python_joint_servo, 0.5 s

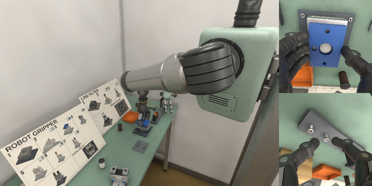R joints 64 56 -95 80 -50 1 -38, 535 -344 63, 10 24 -96, -87 50 3, 20, tips 0 -19 145, 23 102 129, 0 18 146, -23 100 131. L joints 69 -6 -98 53 -73 -14 74, 519 -71 80, -1 0 -100, -26 97 0, 51, tips 0 35 145, 23 -34 146, 0 -34 146, -23 -34 146. Torso joints 941. Base. Camera -39 609 714, 59 -68 -43, -76 -66 0
right.servo_j([1.118, 0.969, -1.666, 1.399, -0.866, 0.017, -0.660])
right.gripper.move(0.020)
right.move_thumb(0.000, -0.019, 0.145)
right.move_index(0.023, 0.102, 0.129)
right.move_middle(0.000, 0.018, 0.146)
right.move_ring(-0.023, 0.100, 0.131)
left.servo_j([1.199, -0.113, -1.705, 0.934, -1.276, -0.238, 1.295])
left.gripper.move(0.051)
left.move_thumb(0.000, 0.035, 0.145)
left.move_index(0.023, -0.034, 0.146)
left.move_middle(0.000, -0.034, 0.146)
left.move_ring(-0.023, -0.034, 0.146)
torso.move(0.941)
base.move(0.000, 0.000, 0.000)

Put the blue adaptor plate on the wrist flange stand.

right.move_middle(0.000, 0.017, 0.146)
right.move_ring(-0.023, 0.103, 0.128)
left.servo_j([1.181, -0.124, -1.718, 0.898, -1.252, -0.238, 1.272])
left.gripper.move(0.036)
left.move_thumb(0.000, 0.024, 0.143)
left.move_index(0.023, -0.028, 0.145)
left.move_middle(0.000, -0.028, 0.145)
left.move_ring(-0.023, -0.028, 0.145)
